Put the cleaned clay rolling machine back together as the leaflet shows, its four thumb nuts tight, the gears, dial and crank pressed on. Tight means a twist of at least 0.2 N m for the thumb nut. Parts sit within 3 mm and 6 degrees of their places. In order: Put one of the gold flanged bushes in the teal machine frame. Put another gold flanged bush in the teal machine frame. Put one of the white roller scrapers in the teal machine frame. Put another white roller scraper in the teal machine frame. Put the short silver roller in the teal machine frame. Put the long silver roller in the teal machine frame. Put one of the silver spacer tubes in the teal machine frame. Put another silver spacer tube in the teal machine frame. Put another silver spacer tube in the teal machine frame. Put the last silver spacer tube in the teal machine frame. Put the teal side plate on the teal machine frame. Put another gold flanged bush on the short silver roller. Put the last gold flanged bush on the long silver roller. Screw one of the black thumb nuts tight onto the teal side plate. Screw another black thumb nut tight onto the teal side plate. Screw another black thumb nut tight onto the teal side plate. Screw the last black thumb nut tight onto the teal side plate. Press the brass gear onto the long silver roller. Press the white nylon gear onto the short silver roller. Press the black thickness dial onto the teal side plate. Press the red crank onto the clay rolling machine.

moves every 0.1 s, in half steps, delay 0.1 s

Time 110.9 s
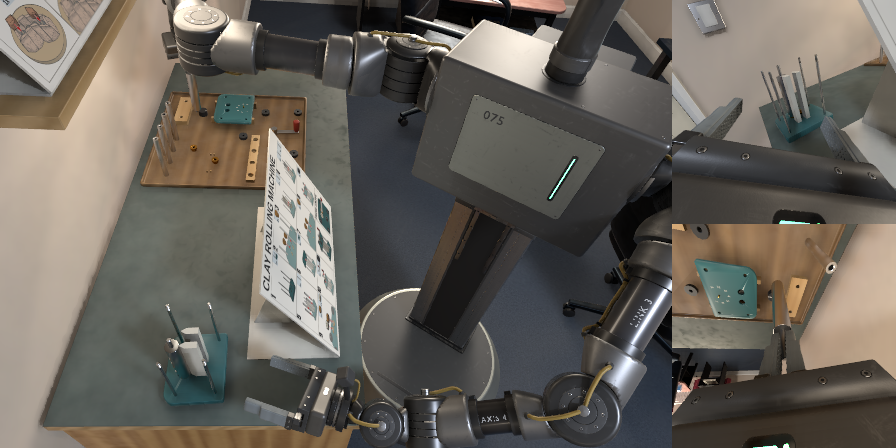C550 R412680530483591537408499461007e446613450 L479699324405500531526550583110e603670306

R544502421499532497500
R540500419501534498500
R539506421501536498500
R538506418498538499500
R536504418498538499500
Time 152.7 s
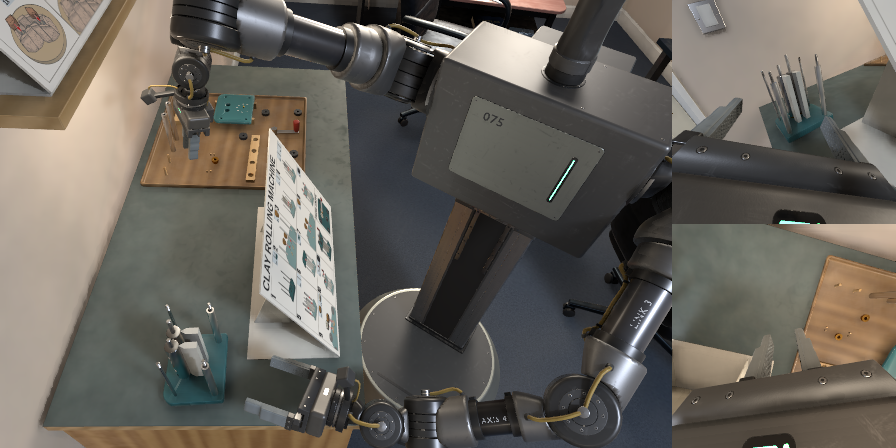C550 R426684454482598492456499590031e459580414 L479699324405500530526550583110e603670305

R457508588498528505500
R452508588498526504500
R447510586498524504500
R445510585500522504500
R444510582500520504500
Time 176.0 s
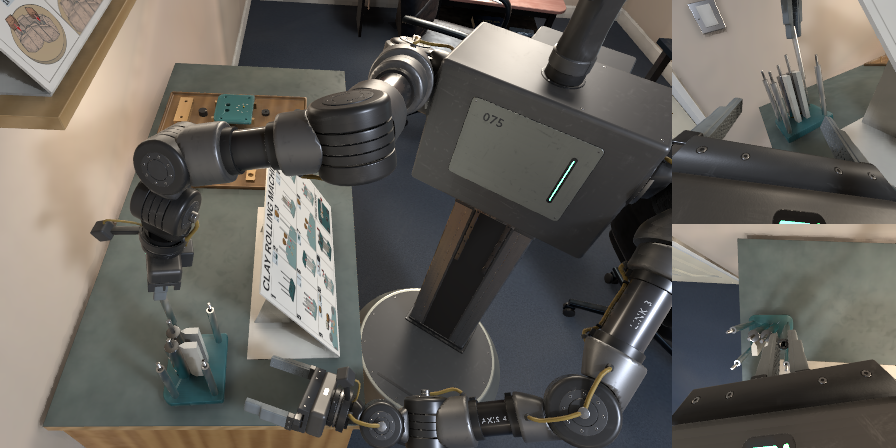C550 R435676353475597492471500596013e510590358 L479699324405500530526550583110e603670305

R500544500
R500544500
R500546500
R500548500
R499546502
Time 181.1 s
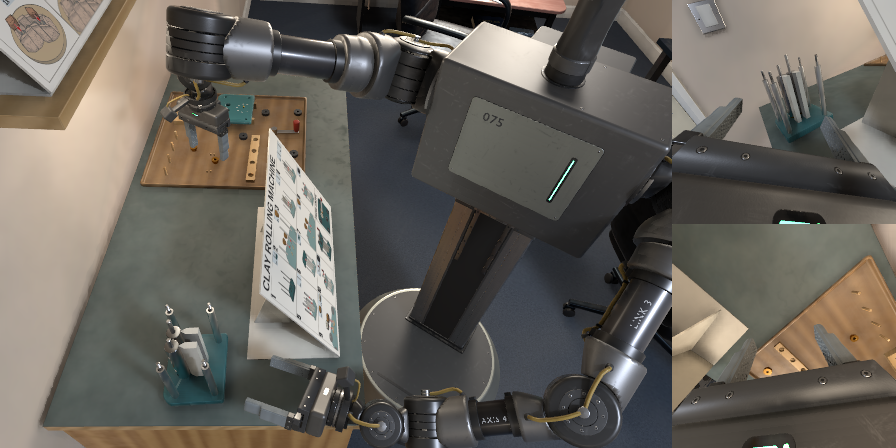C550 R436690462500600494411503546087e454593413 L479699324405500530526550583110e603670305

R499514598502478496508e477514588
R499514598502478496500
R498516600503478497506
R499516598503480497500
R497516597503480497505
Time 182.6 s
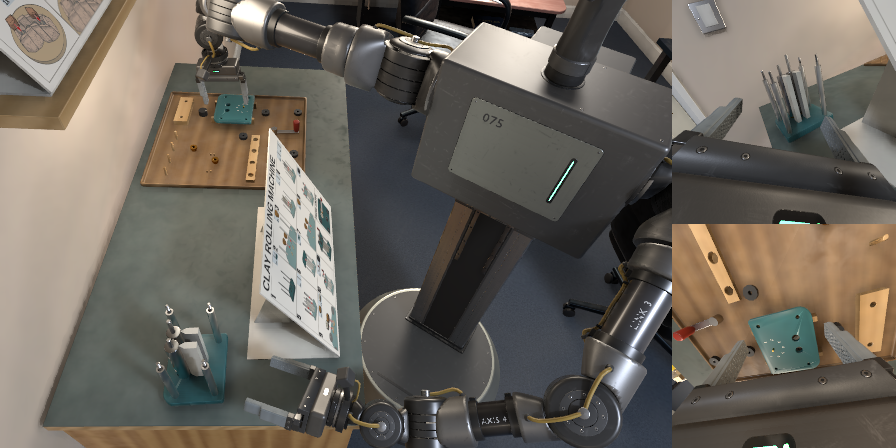C550 R433709536509600499400509502107e455615484 L479699324405500531526550583110e603670305

R498518549502494501500
R498510530
R499504513
hold
hold
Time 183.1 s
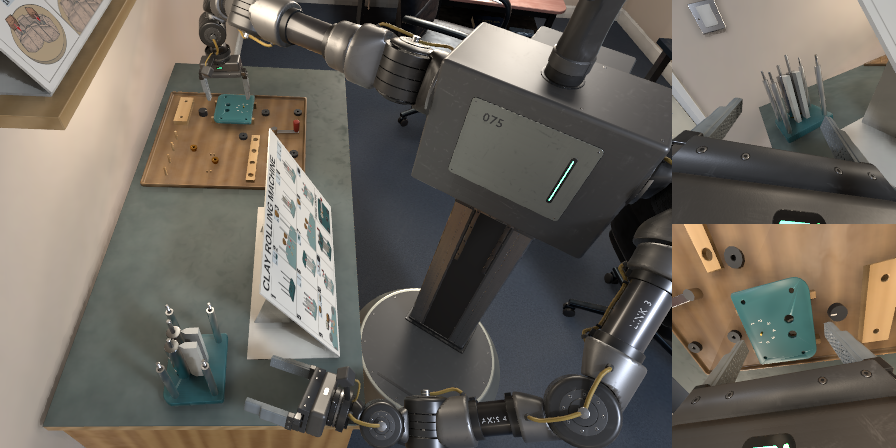C550 R433712545509600500400509499107e463621499 L479699324405500531526550583110e603670305

R500502500500498500500
R500506500
R502514501
R504520502499500497500
R502526501500500496500
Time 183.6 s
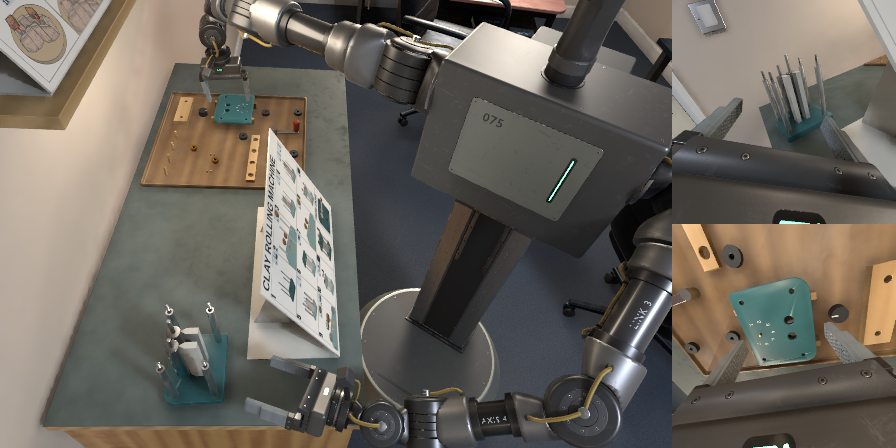C550 R433715546509600500400509498107e463622499 L479699324405500530526550583110e603670305

R499530502500500496500
R499528502
R502524501501500498500
R500516500
R501512498
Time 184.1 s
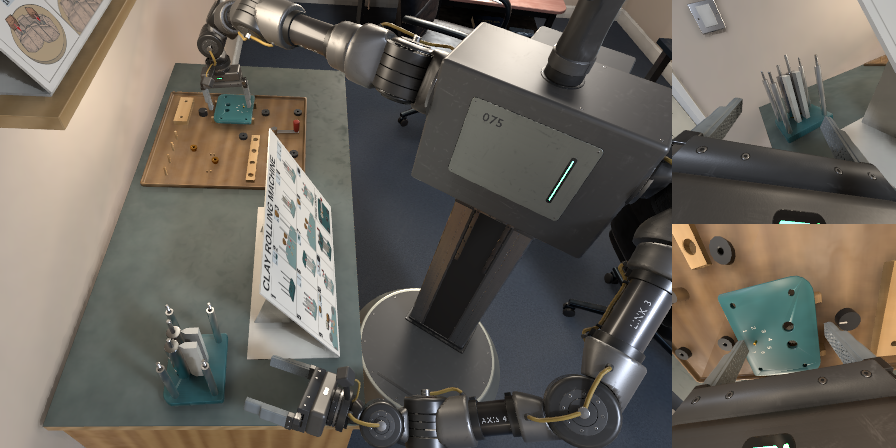C550 R433721546512599500401512498107e466625502 L479699324405500531526550583110e603670305

hold
hold
hold
R501500503500500500460
R502500501500500500460
R500500500500500500460
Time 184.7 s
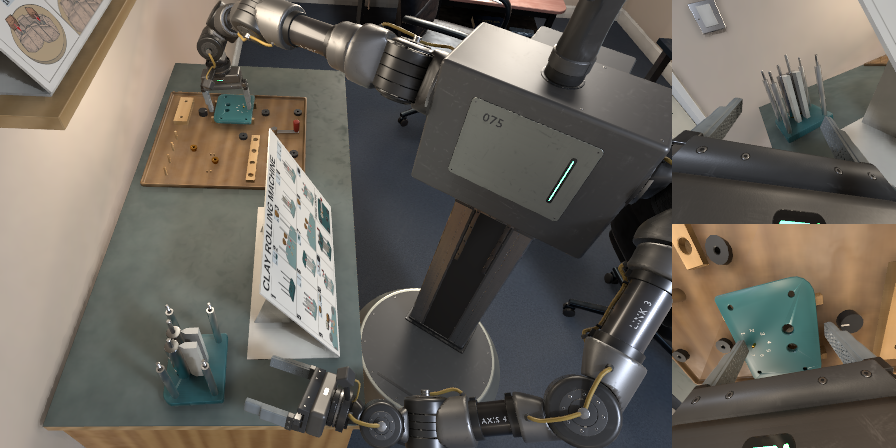C550 R433723546512599500401512498103e466625501 L479699324405500530526550583110e603670305

R498500499499500502460
R500502500499500502490
R500502500500500500490
R500502500500500500490
hold
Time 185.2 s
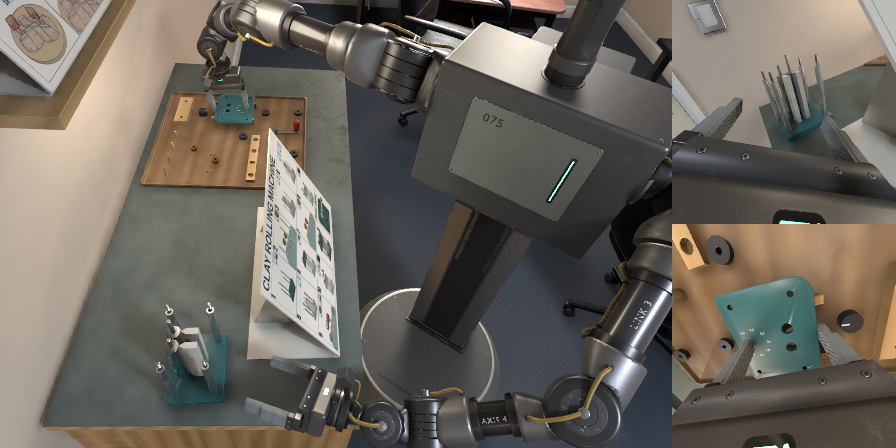C550 R433722546512599500401512498089e466625501 L479699324405500531526550583110e603670305

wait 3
R499500502
R499496502
R499492502
R500488500
R503482499
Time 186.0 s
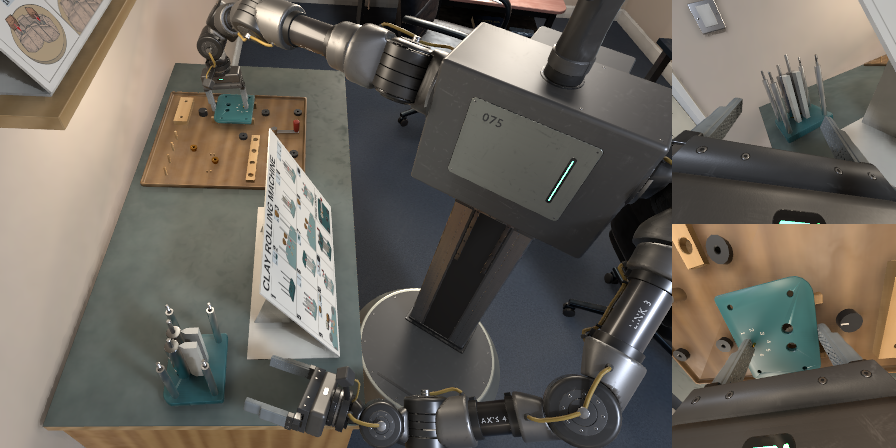C550 R433722546512599500401512498089e466625502 L479699324405500531526550582110e603670305

R503478499
R501476498
R501480498
R501484498
R501488498
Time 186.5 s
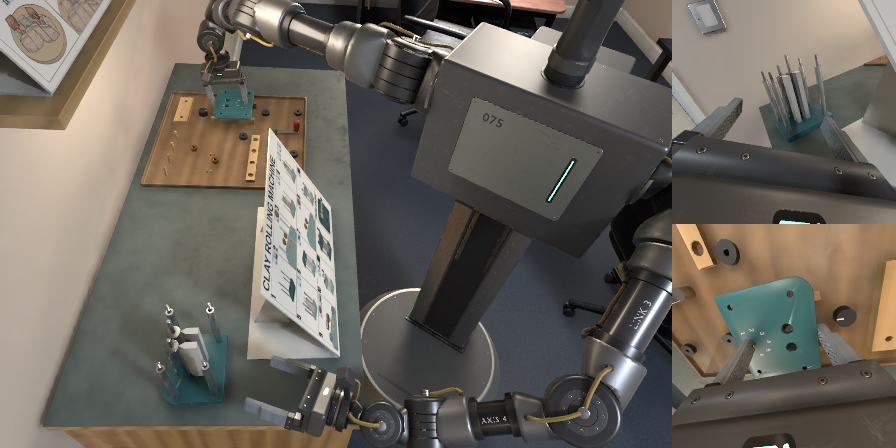C550 R433718546512599500401512498089e465624501 L479699324405500530526550583110e603670305

R501492498
hold
hold
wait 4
R503496499
hold
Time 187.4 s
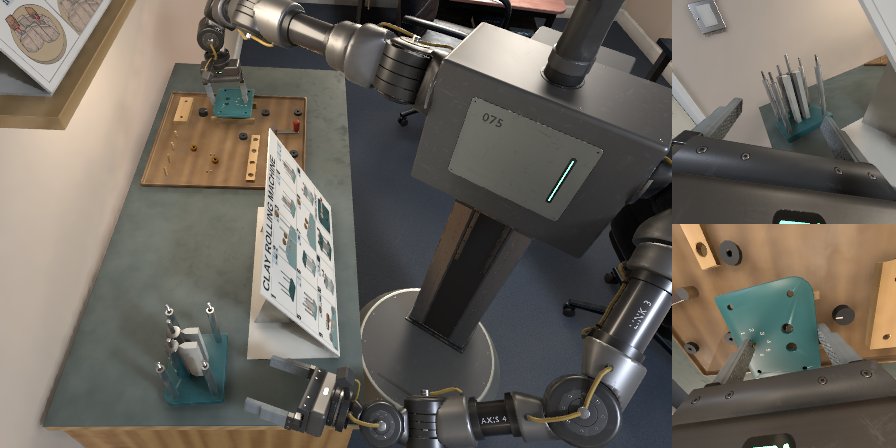C550 R433716546512599500401512498089e465624501 L479699324405500530526550583110e603670305

hold
hold
R502494495
R502488490
R502478481
R504468471
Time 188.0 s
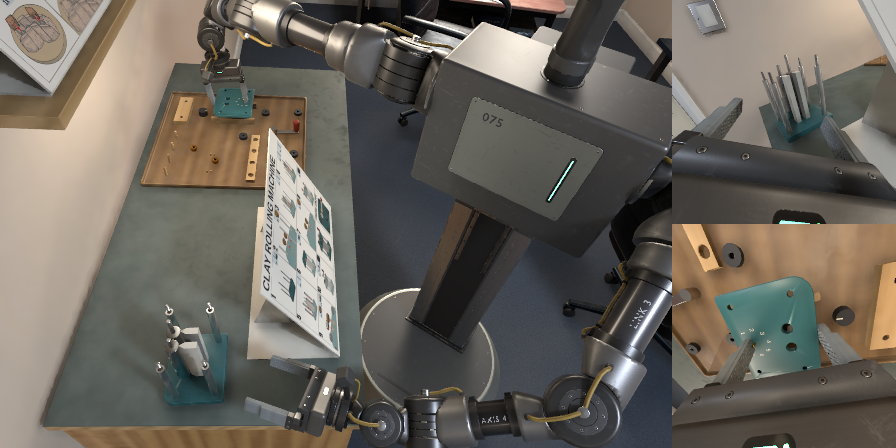C550 R433716545512599500401512498089e464623500 L479699324405500530526550582110e603670305

R506458457
R509452445
R507452433
R506458422e458464403
R507468415
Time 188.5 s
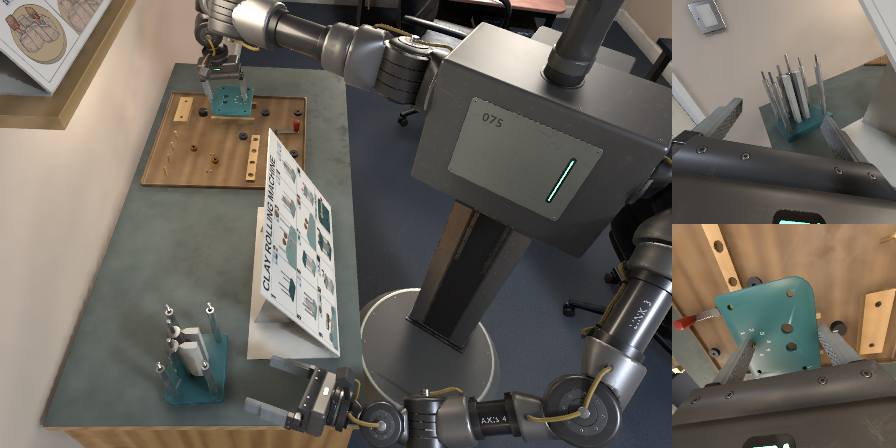C550 R434706534511599500401511498089e454615483 L479699324405500530526550583110e603670305

R506476411501498498500
R505480410
R505482410e484470412
R505482410498498499500e492460418 Le499498502
R506480411
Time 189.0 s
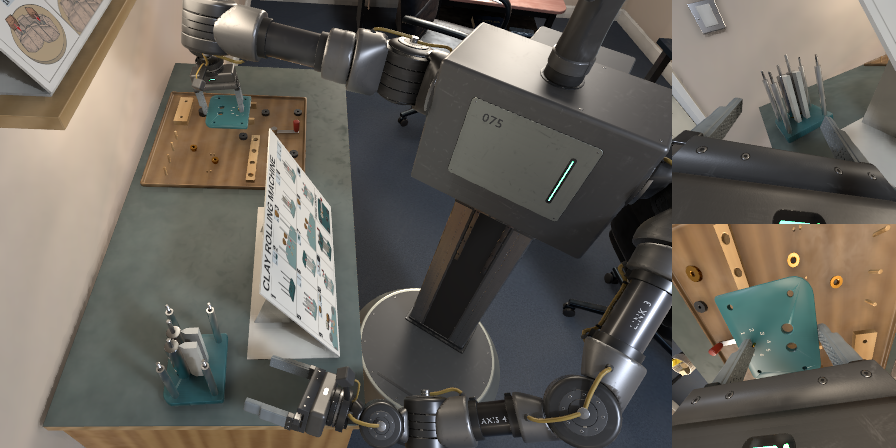C550 R435700511512599501401512497089e447608457 L479699324405500530526550583110e603670305

R506482411
R505478410
R505482410
R504482412
R506482413500498500500
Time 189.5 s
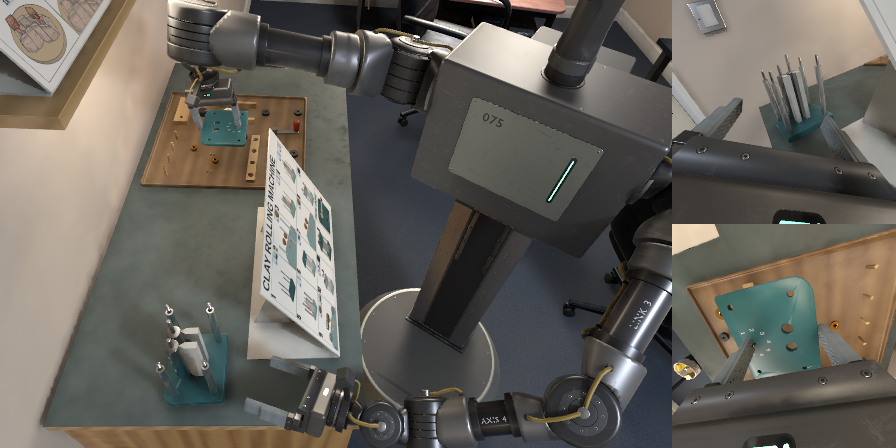C550 R437696488512599501401512496089e447602435 L479699324405500530526550583110e603670305

R504482412
R505482410e522476425
R505480410499498497500
R506480413
R506480413
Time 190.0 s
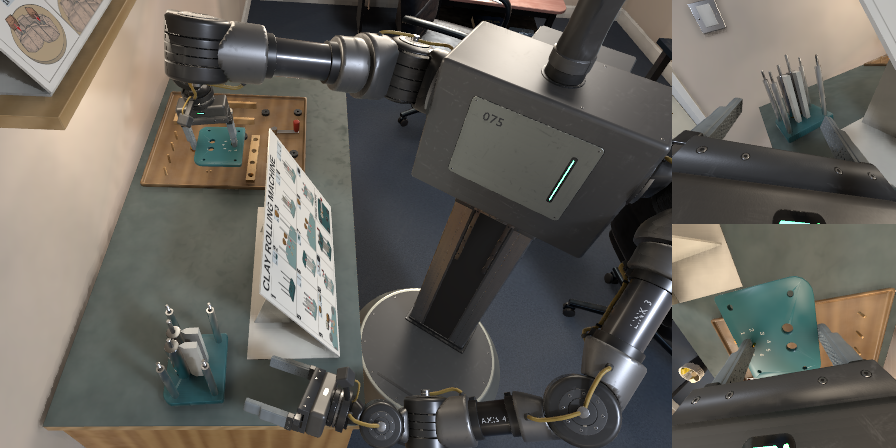C550 R438692466512599501401512495089e452597415 L479699324405500530526550583110e602670305

R506480413
R506480413500498500500
R506482411
R505482410
R504482412e543478447
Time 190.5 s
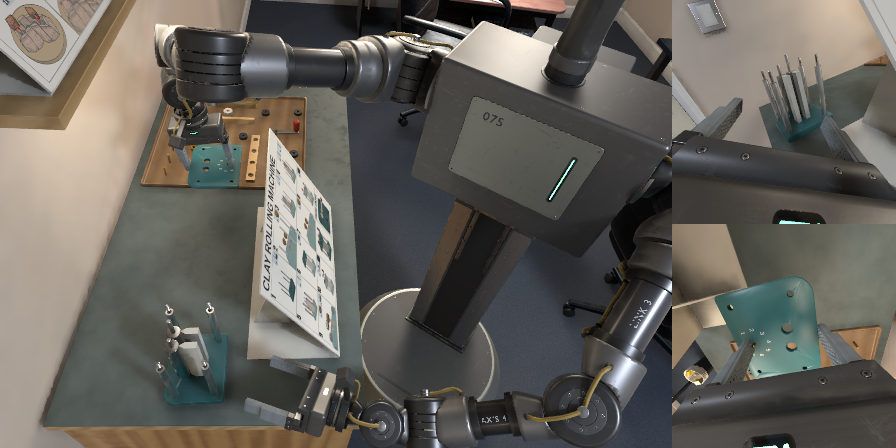C550 R439688443512599501401512494089e462592397 L479699324405500530526550583110e602670305

R502482411
R504480412500498500500
R506480413
R506482411
R506484411
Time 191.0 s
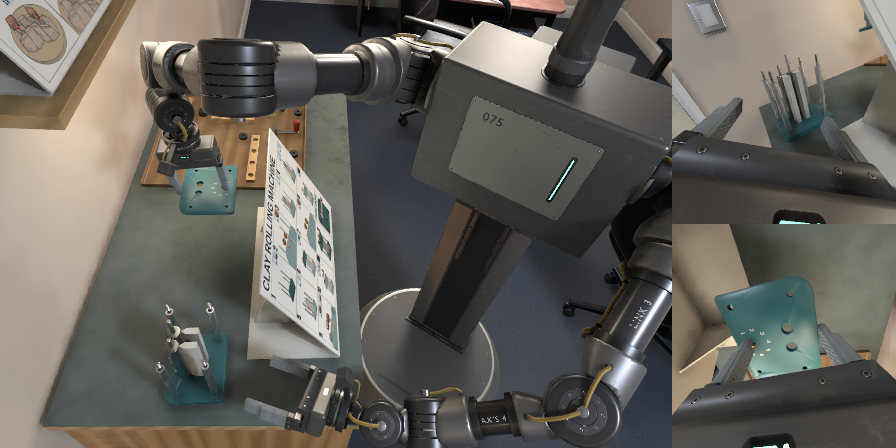C550 R440684420512599501401512493089e474588383 L479699324405500530526550583110e603670305

R504484412498498499500
R502486411e537484475
R502486411
R501488413
R502490411
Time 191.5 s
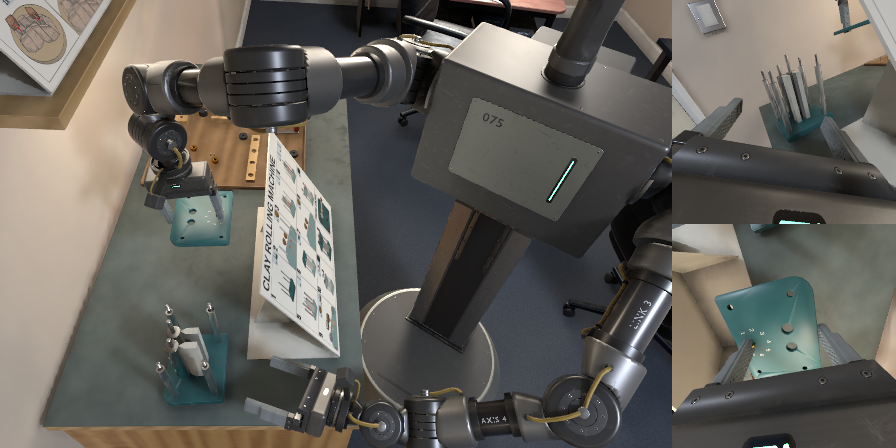C550 R441681397512599501401512492089e484585375 L479699324405500531526550583110e603670305

R502494411
R502496411
R500498410
R500498410
R501496413
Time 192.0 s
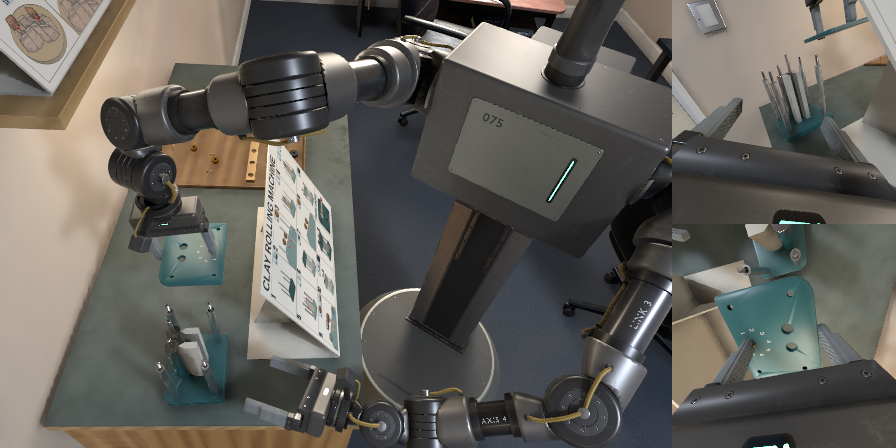C550 R441680374512599501401512492089e489585371 L479699324405500530526550583110e603670305

R502496411
R500498410
R500498417
R500498426
R501500439
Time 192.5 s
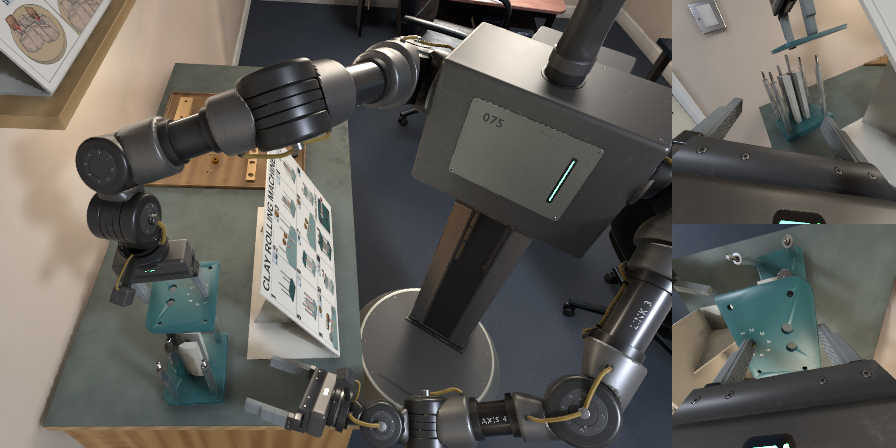C550 R441680351512599501401512492089e488588370 L479699324405500530526550583110e603670305

R502502451
R504502467
R504500480
R501502492
R501506498
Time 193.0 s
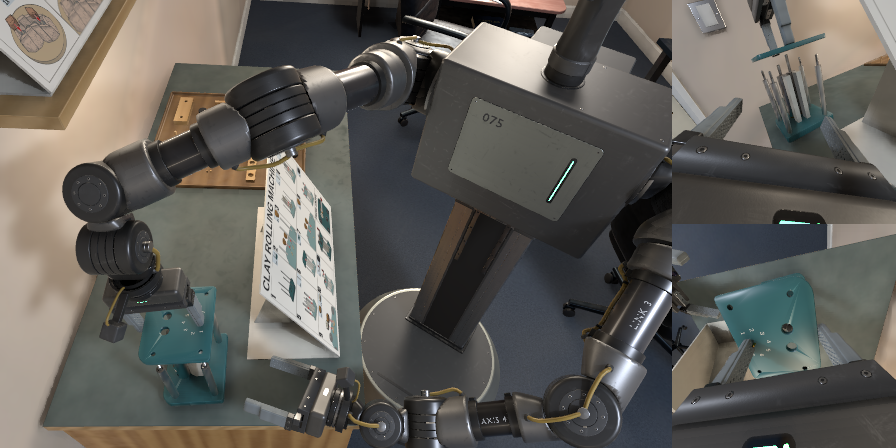C550 R441680340512599501401512492089e485592371 L479699324405500530526550583110e603670305

R501510503
R502512501
R500512500
R500510500
R500506500
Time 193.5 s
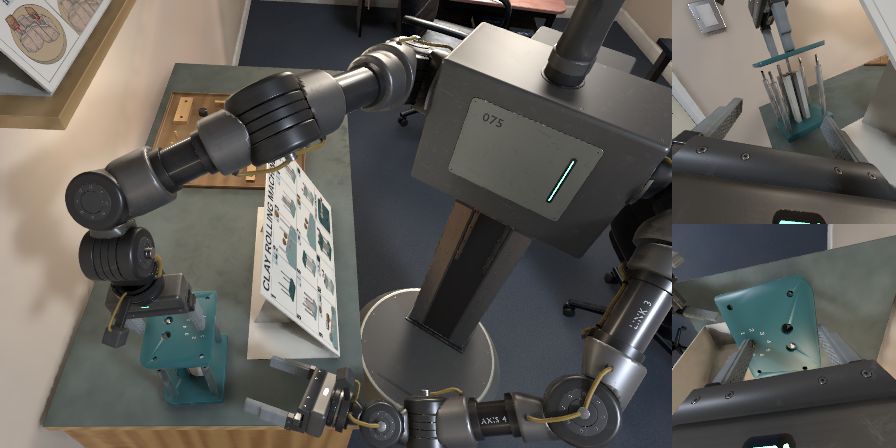C550 R441684340512599501401512492089e485594370 L479699324405500530526550583110e603670305

R500502500
R502500501
hold
hold
hold
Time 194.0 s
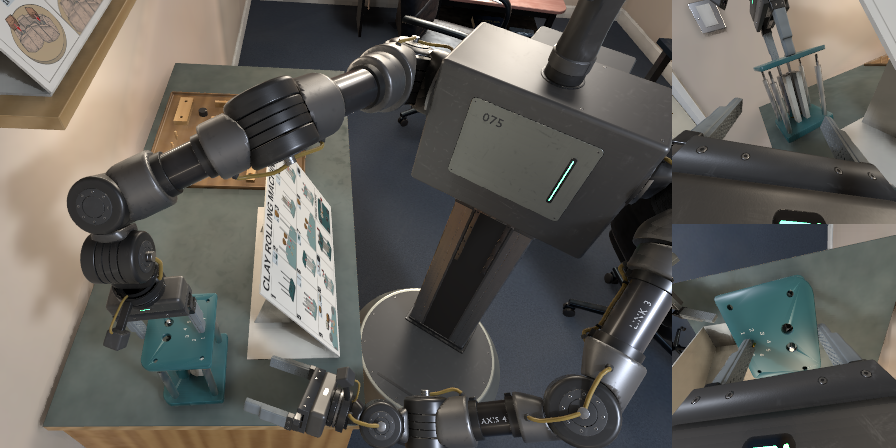C550 R441685340512599501401512492089e485595370 L479699324405500530526550583110e603670305

hold
hold
R499496502
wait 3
R502498501
R502500501
R501502503
R501504503
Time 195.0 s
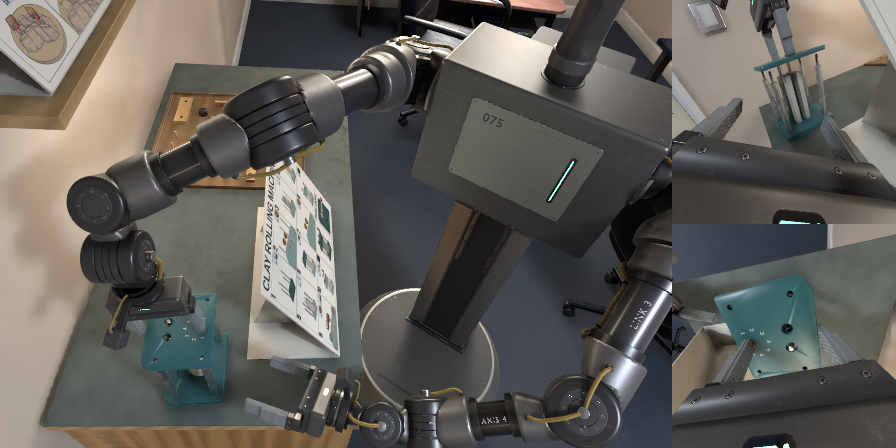C550 R441685340512599501401512492089e485595370 L479699324405500530526550583110e603670305

R502504501
R502504501
R502506501
R502506501e502516495
R500508500
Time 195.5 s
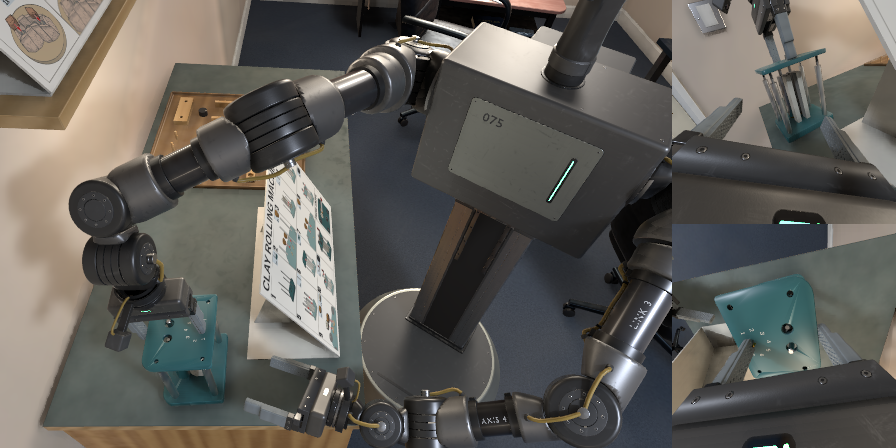C550 R441687340512599501401512492089e485596370 L479699324405500530526550583110e603670305

R500508500
R500510500500500500500
R502510501
R502508501
R502506501
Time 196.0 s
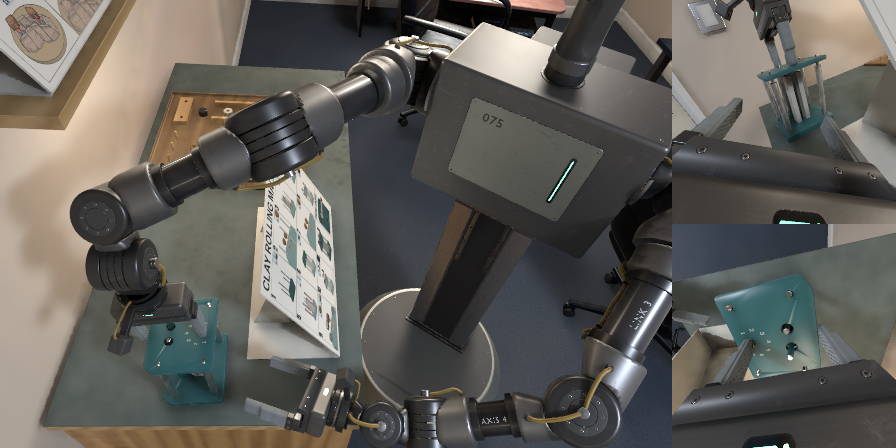C550 R441690340512599501401512492089e485600369 L479699324405500530526550583110e603670305

R500506500
R500504500
R502502501
hold
hold
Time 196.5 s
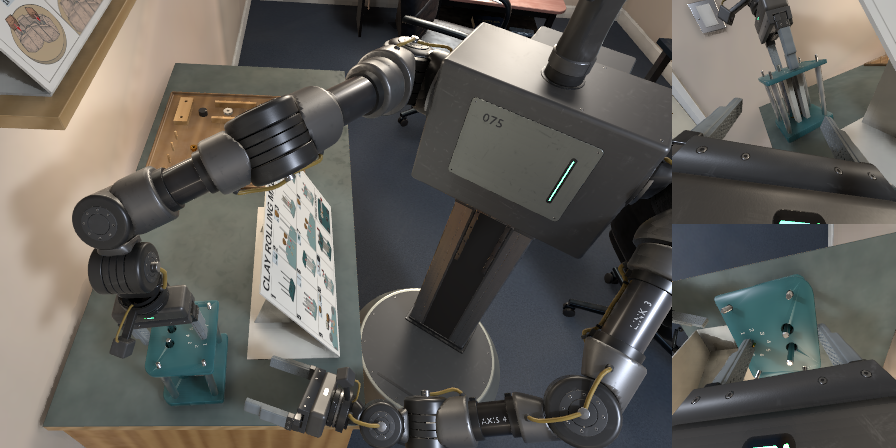C550 R441692340512599501401512492089e485601369 L479699324405500530526550583110e603670305

hold
R500500500500500500514
hold
hold
hold
hold
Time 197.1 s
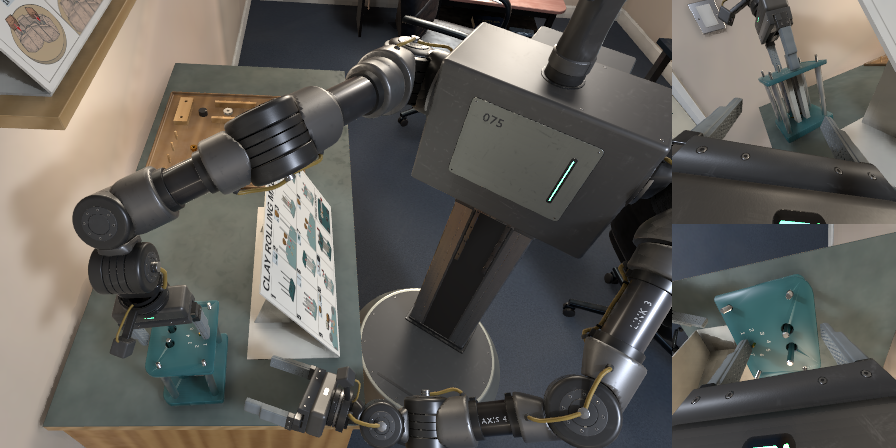C550 R441692340512599501401512492102e484602369 L479699324405500530526550583110e603670305

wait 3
R502492501
R502482501
R500464500
R500450504500500500503
R500440524501500503500
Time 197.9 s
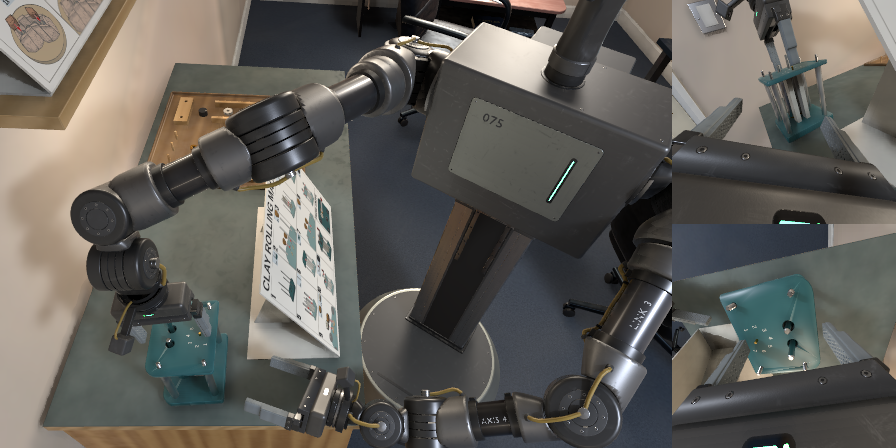C550 R441689340512599501401512492103e485599369 L479699324405500531526550583110e603670305

R502444545501500503490
R502464569500502504500
R501488588500504504484
R497500595500504504500e524482491
R496504594500502504495
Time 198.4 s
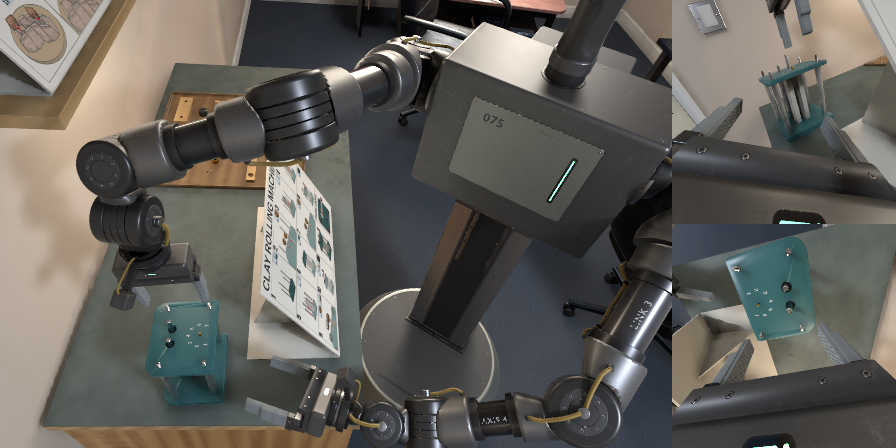C550 R442678353509600500401509493090e492589367 L479699324405500531526550583110e603670305

R496504599500502504500
R498504600502502505495
R499504598502502505500
R497506597502502505495
R496506599500504504500
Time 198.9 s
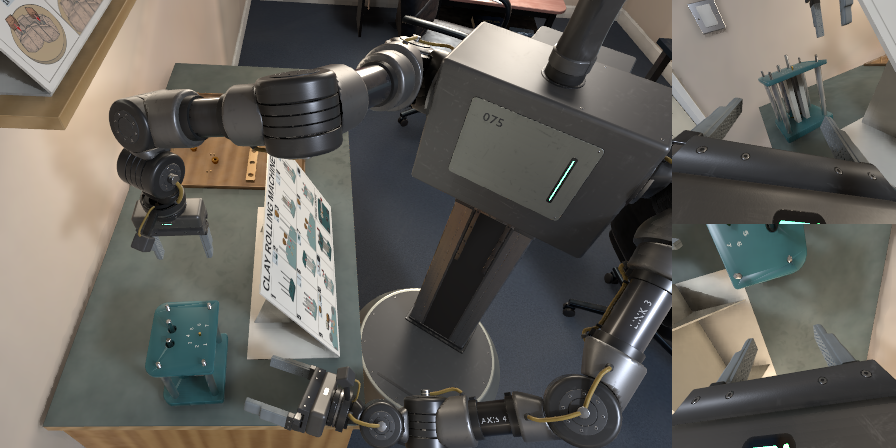C550 R441679378505600500400504495080e494588367 L479699324405500531526550583110e603670305

R495506596500504504495e471498520
R492508597500502504500
R491510594501502503496
R489514595501502503500
R484516596501500503496
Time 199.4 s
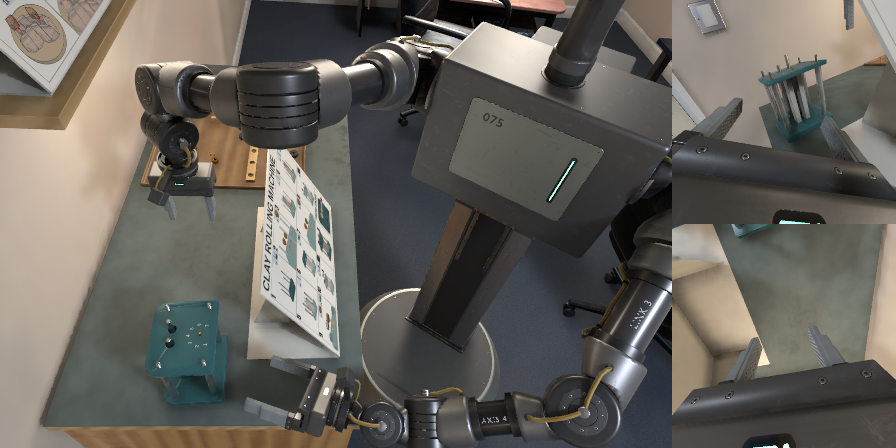C550 R439681403501600499400501498066e486589372 L479699324405500531526550583110e603670305

R480518594
R479520593500500500496
R477522592
R478522591500502500496
R478522589
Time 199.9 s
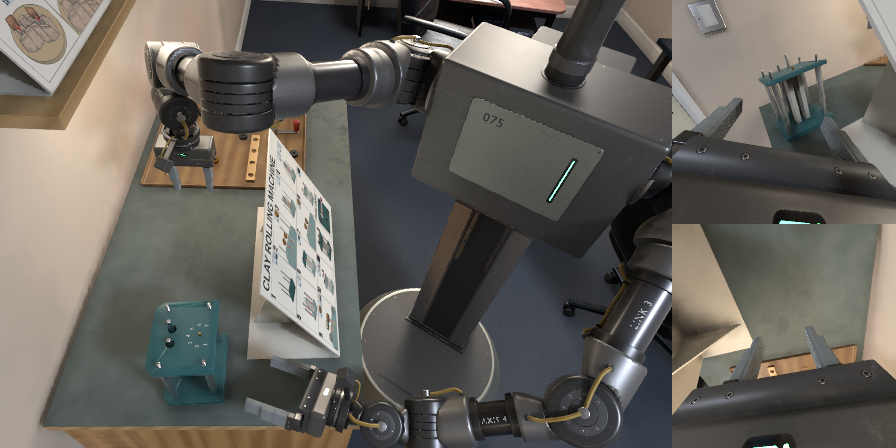C550 R434686427500600499400500498058e470593385 L479699324405500530526550583110e603670305

R478522591502500501496e450516570
R477522592
R476522590500500500496
R478522591
R478522591500500500496
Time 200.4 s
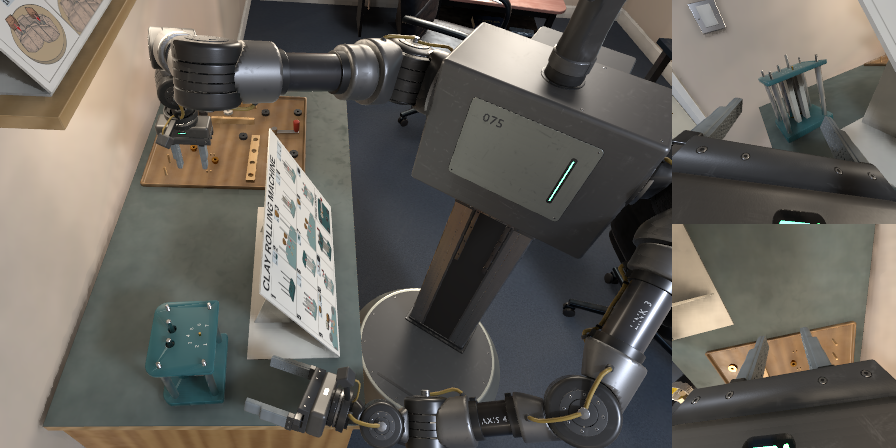C550 R427692450500600500400500498046e457598403 L479699324405500530526550583110e603670305

R478522591
R478522591502500501496
R478522591
R476524590499500502497
R477530588499500502500
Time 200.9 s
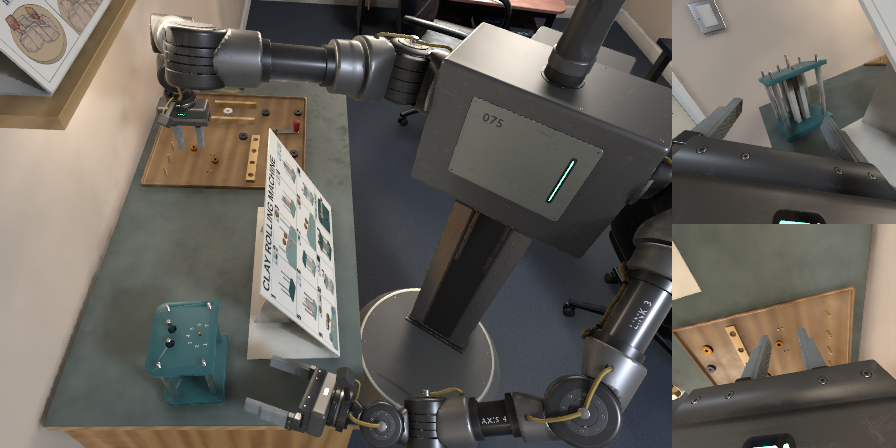C550 R421698474500600500400500498038e448605425 L479699324405500530526550583110e603670305

R477536586
R476546579
R477556573
R479566563
R483572554
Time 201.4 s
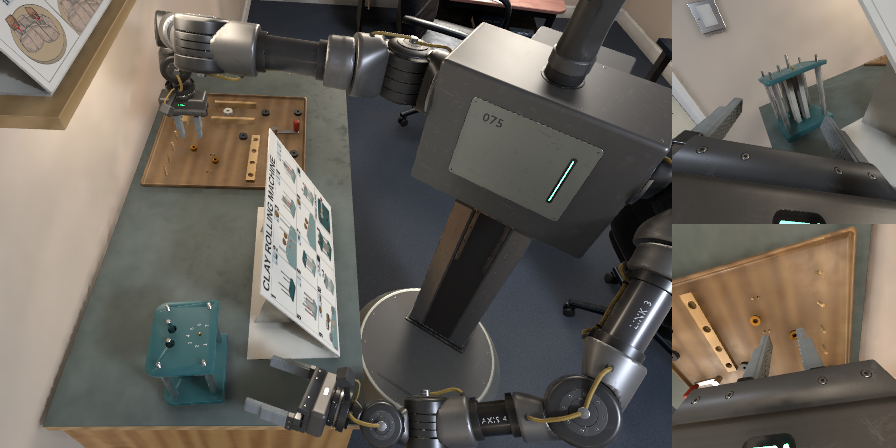C550 R415709495500600499400500498035e446614449 L479699324405500530526550583110e603670305

R489566535
R495556515
R499540502
R501526498
hold
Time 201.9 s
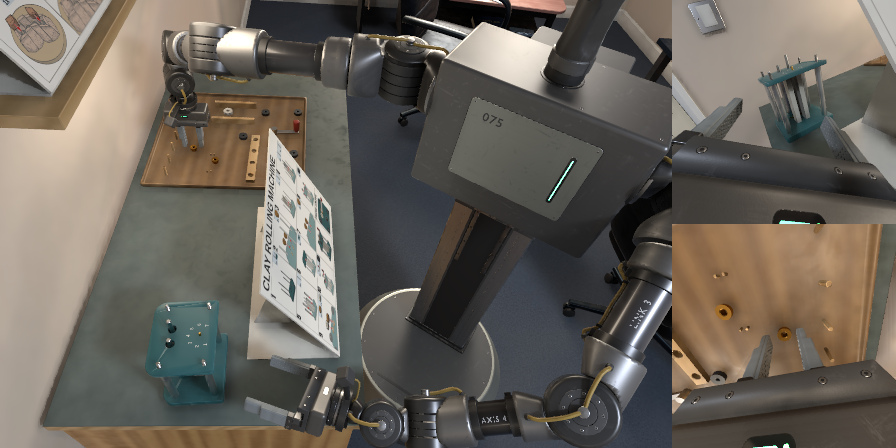C550 R412724503500600499400500498035e448624462 L479699324405500530526550583110e603670305

hold
R500500500
hold
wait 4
R501500498
hold
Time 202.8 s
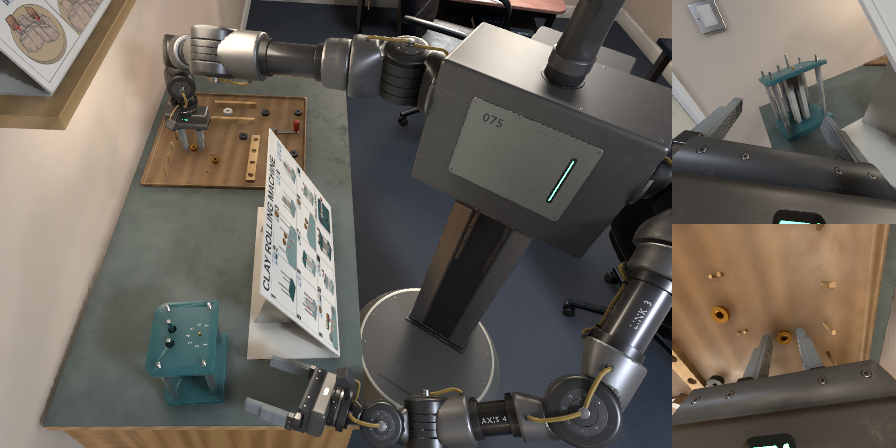C550 R412726503500600500400500498035e448626462 L479699324405500530526550583110e603670305

hold
hold
R500500500500500500465
hold
hold
hold
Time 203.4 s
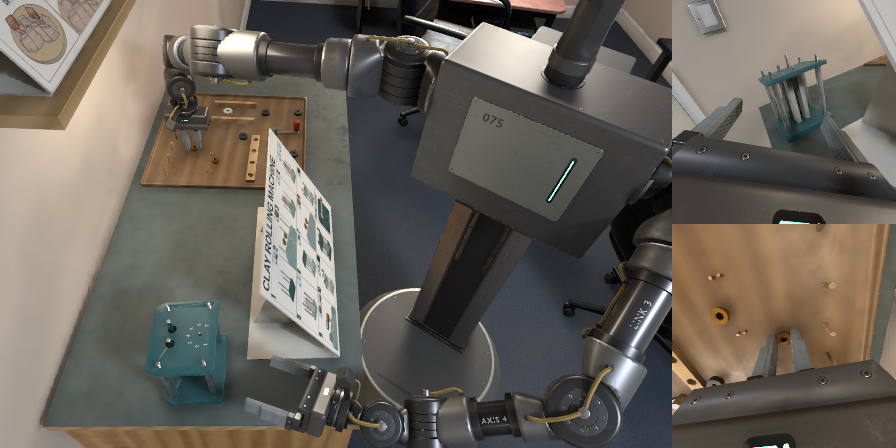C550 R412726503500600500400500498019e448626462 L479699324405500530526550583110e603670305

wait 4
R500490500
R501480498
R501462498
R502448495e495460482
R507432479 Le500500500
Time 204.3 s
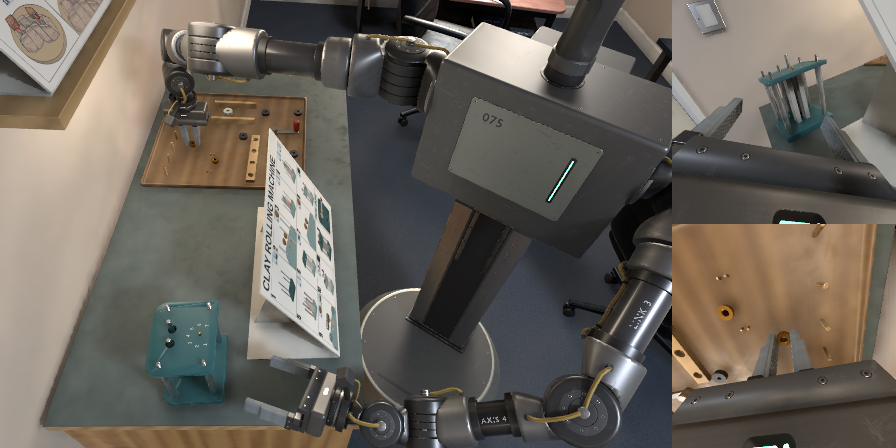C550 R412721502499600500400499498018e447623460 L479699324405500530526550583110e603670305

R513428455
R516440433501498498500
R522458416501498498500
R523468408
R526470407500498500500
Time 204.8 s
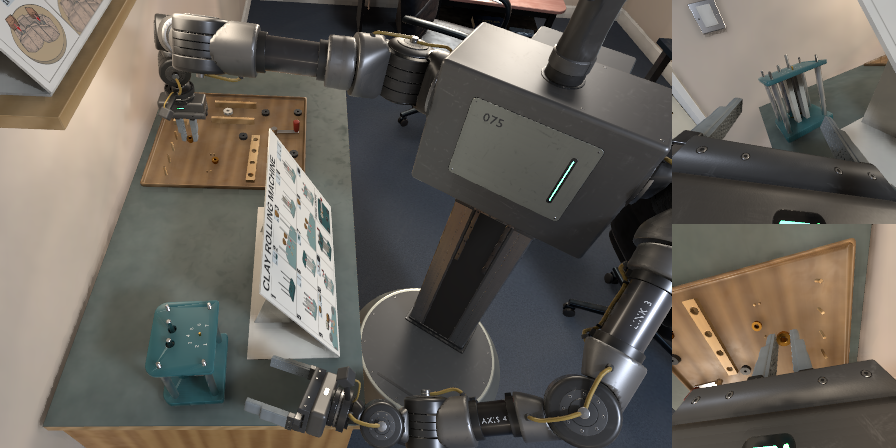C550 R416706487499600500400499497018e446611444 L479699324405500530526550583110e603670305

R528472407
R526472406
R526472406499498497500
R524472406
R524470406500498500500
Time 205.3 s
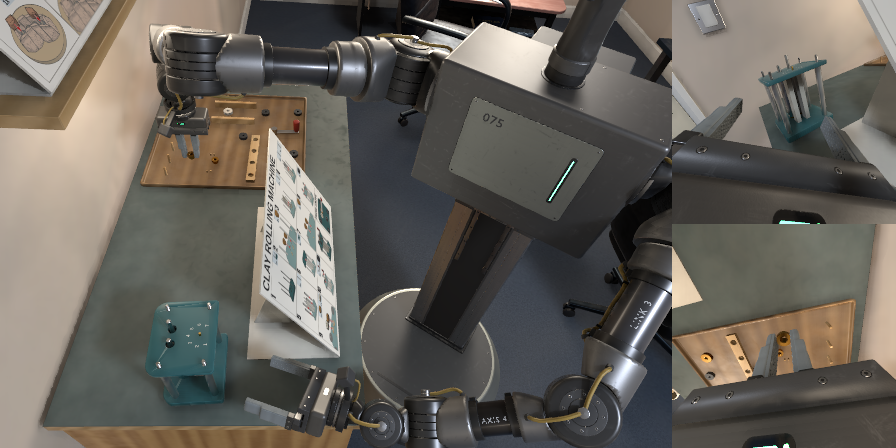C550 R423699464500600500400500496018e450604418 L479699324405500531526550583110e603670305

R524470406500498500500
R523470408
R523470408
R523472408500498500500
R523472408
